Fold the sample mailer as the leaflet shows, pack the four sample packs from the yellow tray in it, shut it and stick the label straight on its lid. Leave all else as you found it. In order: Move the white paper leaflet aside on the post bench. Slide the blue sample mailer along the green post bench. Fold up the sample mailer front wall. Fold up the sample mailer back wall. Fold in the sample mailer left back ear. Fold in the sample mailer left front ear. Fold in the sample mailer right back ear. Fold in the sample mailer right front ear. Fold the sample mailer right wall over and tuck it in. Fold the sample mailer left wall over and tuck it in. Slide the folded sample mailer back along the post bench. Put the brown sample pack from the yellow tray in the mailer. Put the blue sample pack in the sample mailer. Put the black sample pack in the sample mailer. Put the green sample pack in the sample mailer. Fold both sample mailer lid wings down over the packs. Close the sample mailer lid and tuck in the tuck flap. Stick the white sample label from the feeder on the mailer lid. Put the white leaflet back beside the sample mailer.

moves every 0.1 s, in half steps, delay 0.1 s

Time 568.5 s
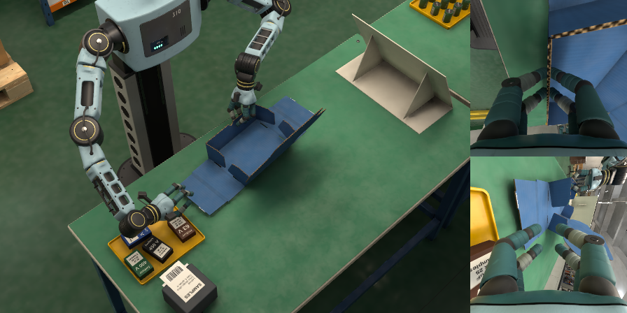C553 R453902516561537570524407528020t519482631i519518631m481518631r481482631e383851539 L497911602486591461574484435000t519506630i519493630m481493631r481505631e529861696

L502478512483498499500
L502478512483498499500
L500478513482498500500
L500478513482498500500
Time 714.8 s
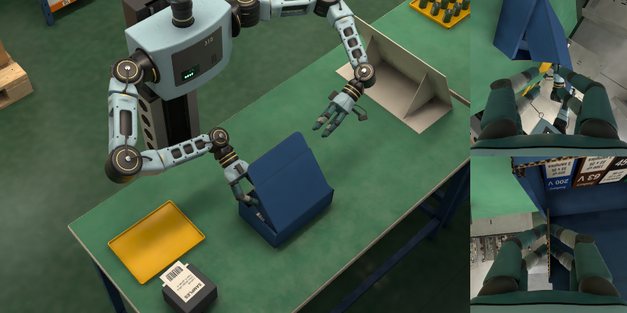C553 R509891507555551434580492560000t518493630i519506630m481506630r481494630e415845505 L561873560432539438510421440028t518522631i519478631m481478631r481522631e569828662

L478488490495496546500
L477490488495496546500e502522477
L478490490494498545500
L477490488494498545500
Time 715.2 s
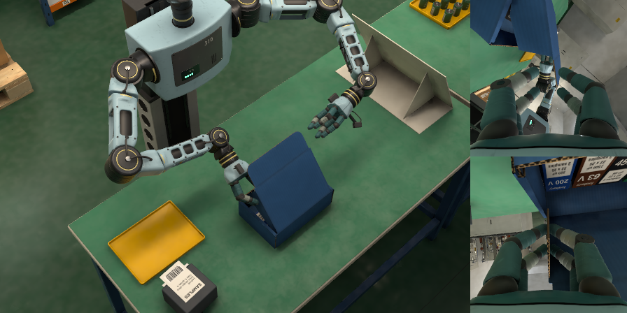C553 R509891507555551434580492560000t518494630i519506630m481506630r481494630e415845505 L558871557426518435532425442028t518522631i519478631m481478631r481522631e569832659

L480490488494498542500
L484492493496498530500
hold
L494498500500500506500
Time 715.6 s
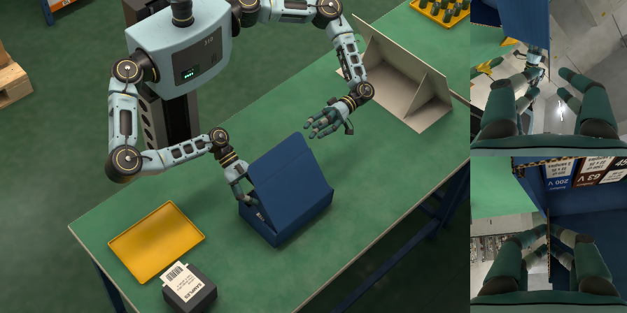C553 R509891507555551434580492560000t518494630i519506630m481506630r481494630e415845505 L555869556424499435548432445028t518522631i519478631m481478631r481522631e569836657

hold
hold
L498498501
L492498497
L480496486
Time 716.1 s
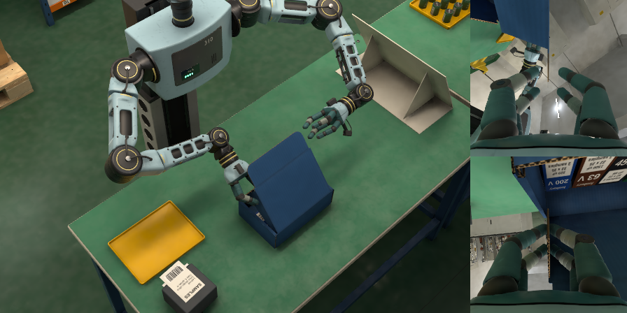C553 R509891507555551434580492560000t518494630i519506630m481506630r481494630e415845505 L555869555424498435549433445028t518522631i519478631m481478631r481522631e569836656

L469496476
L462496472
L461498470
L461500470
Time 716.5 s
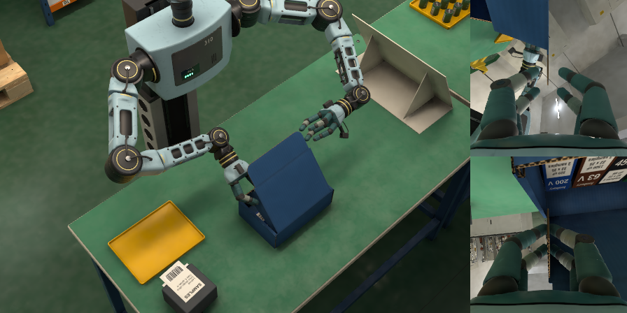C553 R509891507555551434580492560000t518494630i519506630m481506630r481494630e415845505 L550868552424498435549433445028t518522631i519478631m481478631r481522631e569836654

L466500476
hold
hold
hold
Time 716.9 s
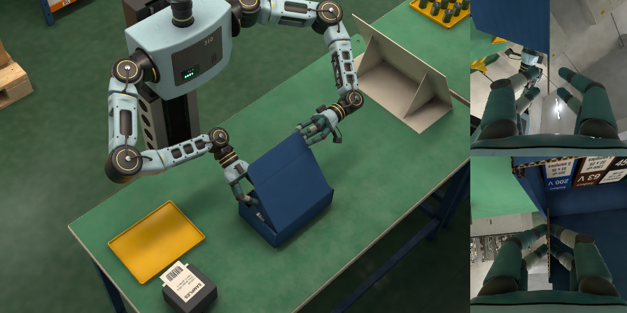C553 R509891507555551434580492560000t518493630i519506630m481506630r481494630e415845505 L545869548424498435549433445028t518522631i519478631m481478631r481522631e569837652

hold
Lt500495500i500506500m500506500r500496501
hold
Lt500494500i500506500r500496501
Lt500494500i500506500m500506500r500494500
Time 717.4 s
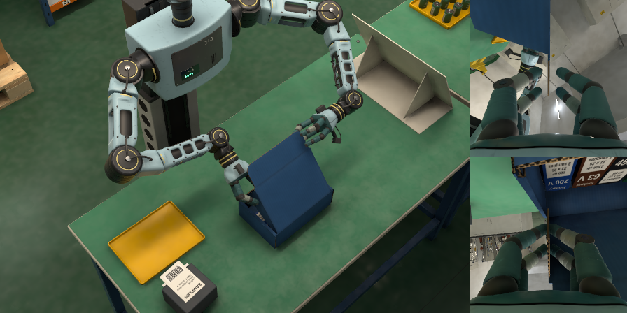C553 R509891507555551434580492560000t518494630i519506630m481506630r481494630e415845505 L545869548424498435549433445018t518517631i519483631m481483631r481519632e569837653

Lt500494500i500506500m500506500r500494500
Lt500494500i500506500m500506500r500494500
Lt500494500i500506500m500506500r500494500
Lt500494500i500506500m500506500r500494500
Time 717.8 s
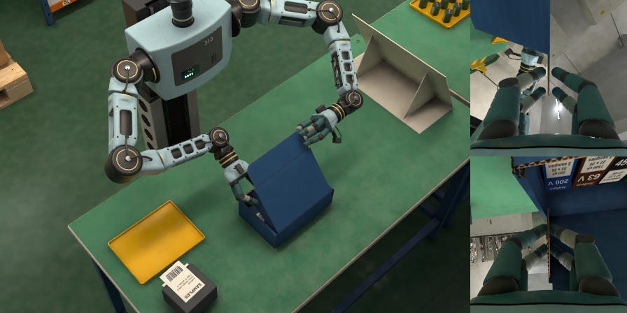C553 R509891507555551434580492560000t518494630i519506630m481506630r481494630e415845505 L545869548424498435549433445004t518510631i519490632m481489631r481512632e569837653

Lt500494500i500506500m500506500r500494500
Lt500499500i500501500m500505500r500494500
Lt500494497i500510495m500509496r500491496
Lt500484490i500524485m500523486r500478486
Lt500475484i500536474m500534474r500466475
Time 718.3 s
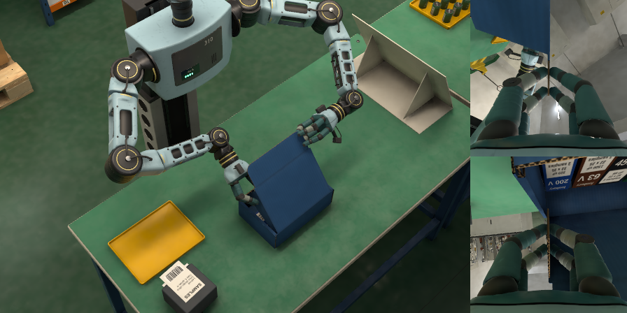C553 R509891507555551434580492560000t518494630i519506630m481506630r481494630e415845505 L546869548424498435549433445000t518507631i519492632m481493632r481508632e569837653

Lt500475483i500537471m500536471r500465472
Li500536472m500535472r500466473
Lm500535473
Lt500476485r500466474
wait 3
Rm500464468r500532477
hold
hold
R497500500t500512494i500481490m500479487r500518490
R496500498t500501500i500501500m500500501r500500499
Rt500498500i500502500m500502500r500498500
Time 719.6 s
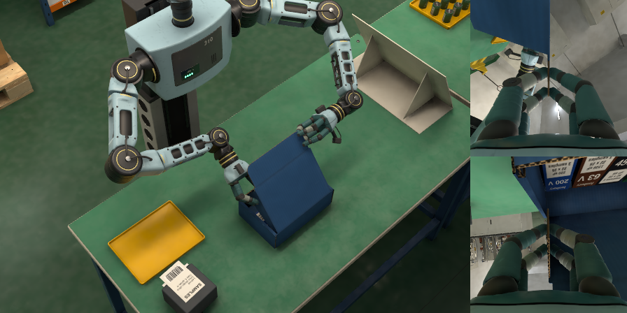C553 R509891507555551434580492560000t518493630i519506631m481507630r481494630e415845505 L545869548424498435549433445000t518506630i519494631m481494631r481506631e569837652

R493498501t500496500i500504500m500504500r500496500
R483488514t500490499i500511499m500510499r500489500
R474476531t500485500i500515500m500515500r500486501
R466468540t500485500i500512500m500511500
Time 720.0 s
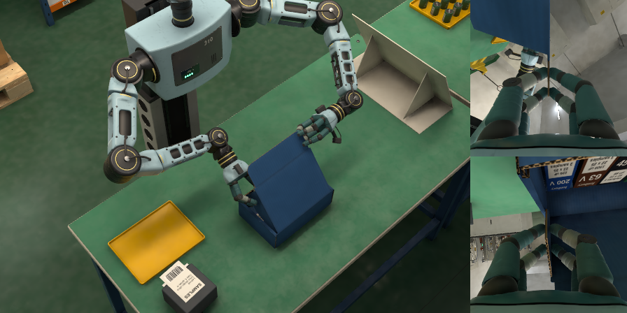C553 R507890508555551434580492560011t518485631i519513631m481514630r481487630e413845505 L545868548424498435549433445000t518506630i519494631m481494631r481506631e569837653

R459470535t500493500
R454476511500496503500t500499500m500501500
R448482482498492507500t500503500
R444484459498488510500e412456502
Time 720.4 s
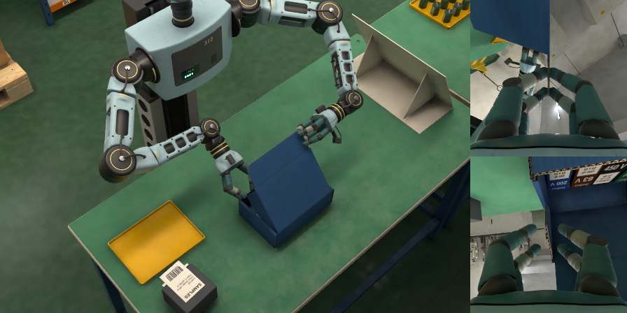C553 R501886512556551434579492561030t518476631i519522631m481522631r481478631e406843505 L545868548424498435549433445000t518506630i519494631m481494631r481506631e569837652

R442486447498486513500
R446484446499484514500
R453484451500482516500
R470480468500480516500 L497500503496500495500
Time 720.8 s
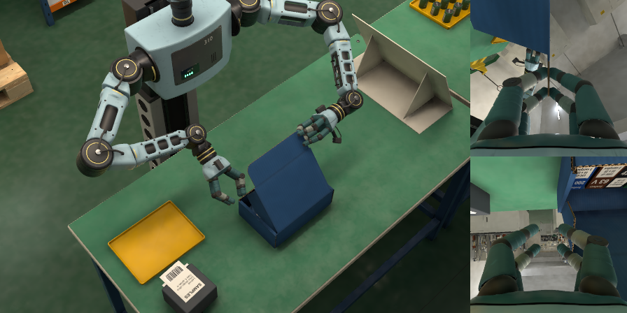C553 R492883504557555439574499568028t518478631i519522631m481522631r481478631e390835507 L545868548424498435549433445000t518506630i519494631m481494631r481506631e569837652

R486480483497478515500 L495502504491500492500
R496480495497478515500 L494504505483500486500
R500480500499478517500 L494506508477500480500
R501480502499480517500 L492508509472498474500
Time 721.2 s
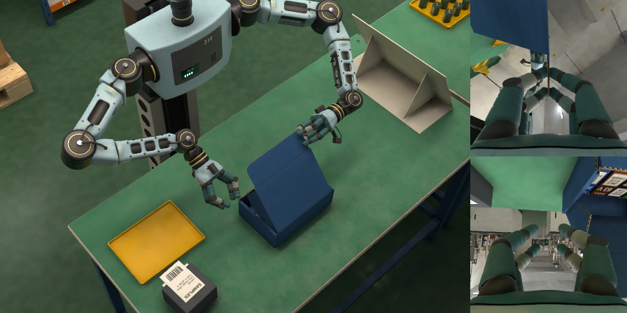C553 R489880500559560446564506576028t518478631i519522631m481522631r481478631e384831509 L545869548424498435545427449000t518506630i519494631m481494631r481506631e569837653

R501480502499480517500 L492510509468498472500
R501480502497478518500 L492512509466500469500
R501480502497478518500 L492512509464500467500
R503482503499478517500 L492514507464500467500
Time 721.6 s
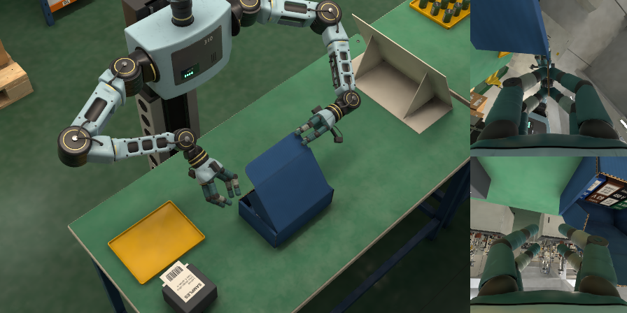C553 R489877501559565452553513584028t518478631i519522631m481522631r481478631e383828509 L544871549424499435532413464000t518506630i519493631m481495630r481507631e568840655

R501482502499478517500 L494514505464500467500e499510498
R501480502499478517500 L495516504464500467500
R501480502499478517500 L495514504464500467500
R501478502499480517500 L497514503464500467500
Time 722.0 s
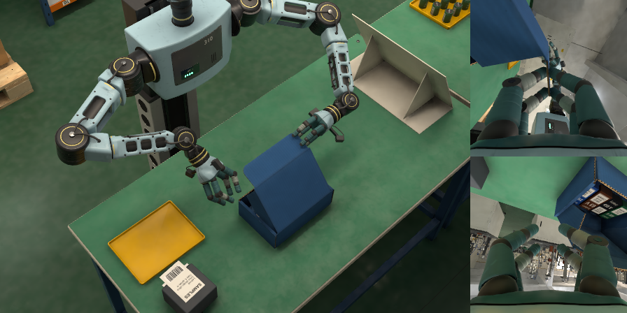C553 R490874501558571459540518590028t518478631i519522631m481522631r481478631e383826509 L543874550424500435515403482000t518505630i519493631m481495630r481507631e568841655

R501478502499480517500 L497514503467500470500
R501480502499480517500 L498514501468500472500t500478486i500537471
R503480503499478517500 L500512503471500475500
R504480502497478518500 L498510501474500475500
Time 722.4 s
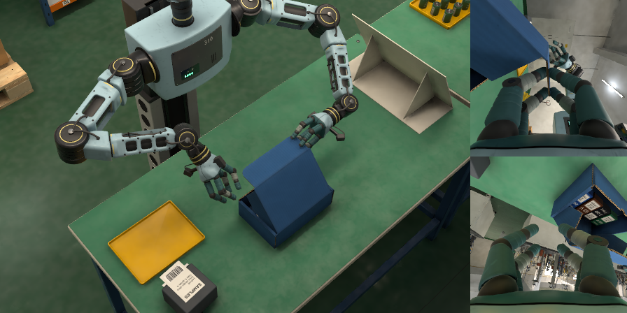C553 R490871501555576466527523594028t518478631i519522631m481522631r481478631e384824508 L543876551424501435498400501000t518505630i519493631m481495630r481507631e567844655

R504480502497478518500 L500510500476500478500
R503480503499478517500e518480493 L500508500479498481500
R500480503499480517500 L500506500481498484500
R498486501499486511500
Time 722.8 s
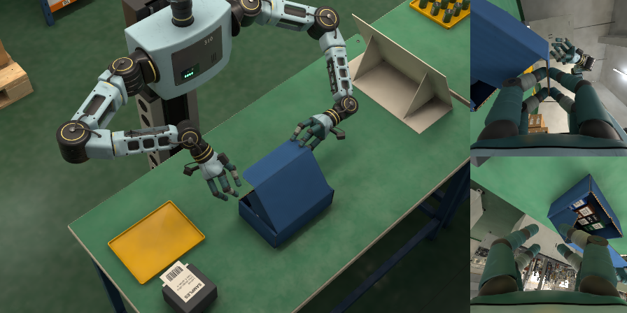C553 R491868501551581472512526596028t518478631i519522631m481522631r481478631e387821507 L543878550424501435487402514000t519505630i519493631m481495630r481507631e566844654

hold
L498498501497500497500
hold
hold
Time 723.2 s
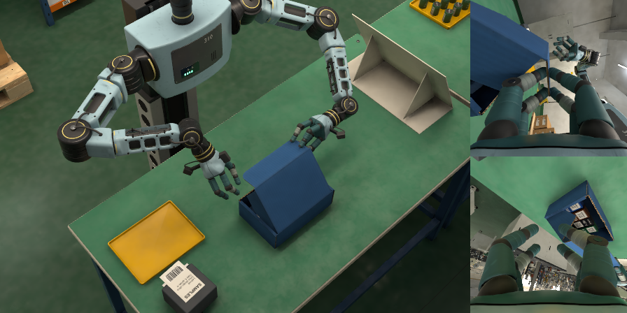C553 R491867501549583474507527596028t518478631i519522631m481522631r481478631e387820507 L543879550424501435484403517000t519505630i519493631m481495630r481507631e566845654

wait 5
R517494514499490508500t500489500i500511500m500511500r500489500
R538490526499478517500
R554488535498470525500 L498498501
R558490540497468527500m500505500
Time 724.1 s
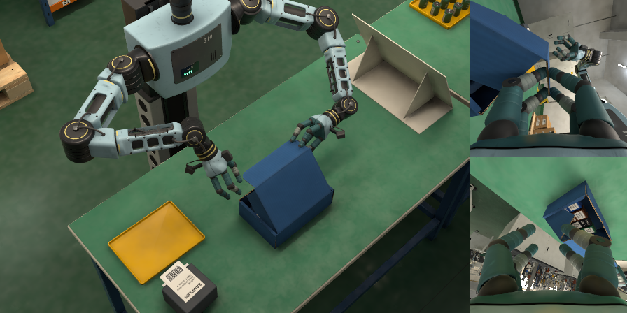C553 R494866504545586477498527596045t518469631i519530631m481530631r481470631e395818505 L543878550424501435483403517000t519505630i519493631m481495630r481507631e566845654

R556490541497466527500
R555490543498466525500 Lt500479487i500538470r500464472
R554488541498466525500
R555488540498468525500
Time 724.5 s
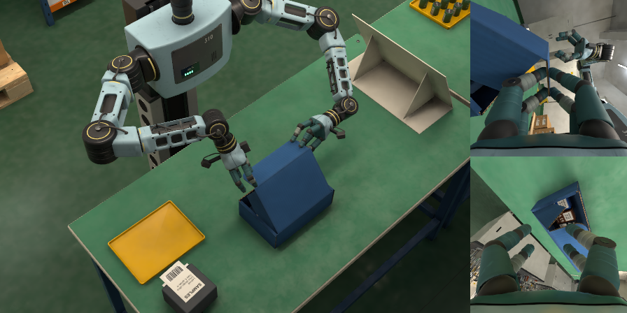C553 R504865510535592483475526593049t518467631i519533631m481533631r481467631e411815503 L543878550424501435484403517000t519505630i519493631m481495630r481507631e566844654

R557488538497468527500e601476511
R558488540497468527500
R558494543497468524500
R559502547497470521500
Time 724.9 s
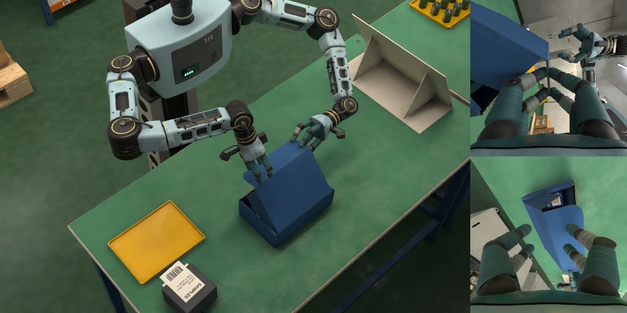C553 R514863517522597487454522586050t518467631i519533631m481533631r481467631e429812505 L543879550424501435484403517000t519505630i519493631m481495630r481507631e566845654

R561514550498474520500
R564522553499478517500
R565528555497480515500
R562530554498480513500e590508550
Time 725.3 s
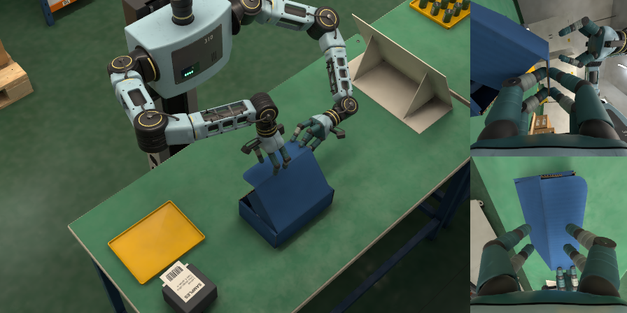C553 R525866525512599490439516578050t518467631i519533631m481533631r481467631e445813512 L543878550424501435484403517000t519505630i519493631m481495630r481507631e566845654

R542522540498486510500
R521510521
hold
hold
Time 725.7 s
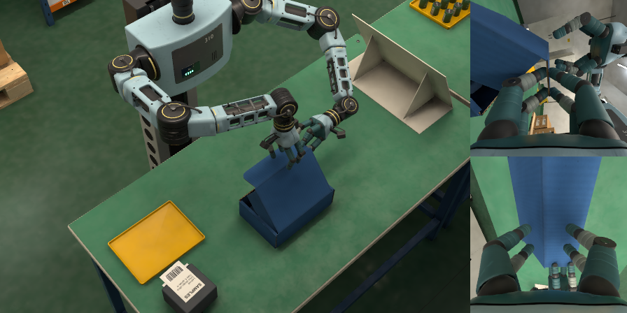C553 R532869532507599489432512573050t518467631i519533631m481533631r481467631e453813517 L543878551424501435484403517000t519505630i519493631m481495630r481507631e566844654

hold
hold
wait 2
R496498498
hold
